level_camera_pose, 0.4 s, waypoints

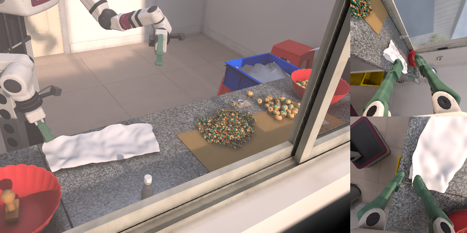R -346 628 797, 18 97 17, 53 5 -85, 23. L -20 484 1099, 0 21 -98, 0 -98 -21, 30. Camera 1433, 4 56 83, 100 -8 0
R413657449518597517553505415023 L495621525500521402500402479030

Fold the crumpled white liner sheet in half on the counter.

R411651450
